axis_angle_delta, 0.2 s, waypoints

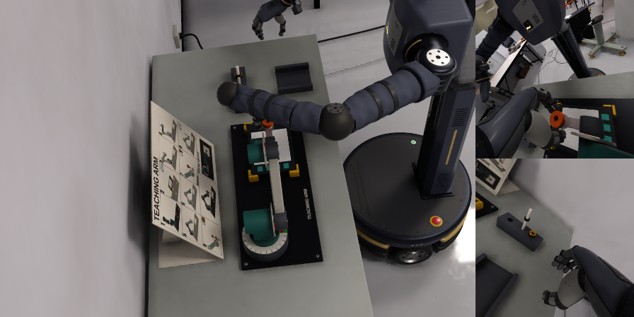R 477 -237 130, 0 1 -100, 100 1 0, 52, tips 15 13 124, 21 80 126, 4 80 125, -12 81 122, -28 82 109. L 525 176 171, 0 1 -100, 81 59 1, 42, tips 14 -18 124, 24 -75 126, 7 -75 125, -10 -42 58, -22 -40 53. Base. Camera 521 1337 1625, 6 -58 -81, -99 6 -12

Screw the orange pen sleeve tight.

right position: 0.0 0.0 0.1; gripper: 5.2; thumb: 0.1 -0.1 0.0; index: 0.0 -0.1 0.0; middle: 0.0 -0.1 0.0; ring: 0.0 0.0 0.0; little: 0.0 0.0 0.0
left position: 0.0 0.1 0.1; rotation: -0.01 -0.01 1.00 26.0; gripper: 4.1; thumb: 0.0 0.0 0.0; index: 0.0 -0.1 0.0; middle: 0.0 0.0 0.0; ring: 0.0 0.3 0.4; little: 0.1 0.2 0.4
base: 0.0 0.0 0.0
